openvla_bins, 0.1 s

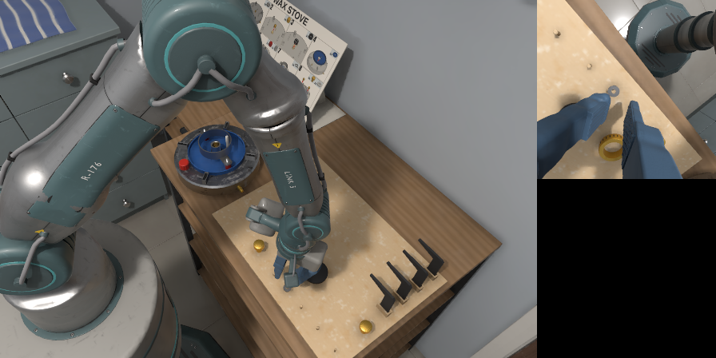R 30 196 898, -14 56 81, -91 -39 12, 22. Camera 893, -1 -62 -78

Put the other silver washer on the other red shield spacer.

129 132 131 128 128 126 62
